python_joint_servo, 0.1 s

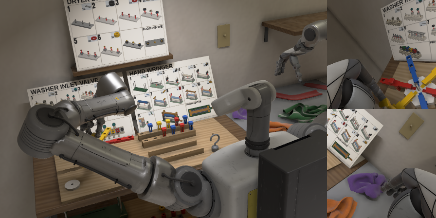R joints 154 118 -122 97 -82 84 -173, 460 -513 250, 0 0 -100, 100 0 0, 104, tips 9 -10 133, 25 112 135, 7 113 135, -11 113 131. L joints 137 85 -116 133 84 -86 111, 546 327 204, 6 0 -100, -73 -68 -4, 4, tips 16 -37 134, 17 -64 135, 7 -49 68, -11 -47 60. Torso joints 539. Base. Camera -627 596 826, 82 -39 -42, -46 -89 -8
right.servo_j([2.695, 2.056, -2.138, 1.698, -1.427, 1.474, -3.011])
right.gripper.move(0.104)
right.move_thumb(0.009, -0.010, 0.133)
right.move_index(0.025, 0.112, 0.135)
right.move_middle(0.007, 0.113, 0.135)
right.move_ring(-0.011, 0.113, 0.131)
left.servo_j([2.390, 1.483, -2.031, 2.329, 1.460, -1.506, 1.931])
left.gripper.move(0.004)
left.move_thumb(0.016, -0.037, 0.134)
left.move_index(0.017, -0.064, 0.135)
left.move_middle(0.007, -0.049, 0.068)
left.move_ring(-0.011, -0.047, 0.060)
torso.move(0.539)
base.move(0.000, 0.000, 0.000)

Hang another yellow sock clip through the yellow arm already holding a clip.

left.servo_j([2.374, 1.560, -2.058, 2.356, 1.424, -1.583, 1.983])
left.gripper.move(0.000)
left.move_thumb(0.020, -0.067, 0.121)
left.move_index(0.023, -0.035, 0.122)
left.move_middle(0.007, -0.048, 0.068)
left.move_ring(-0.011, -0.046, 0.060)
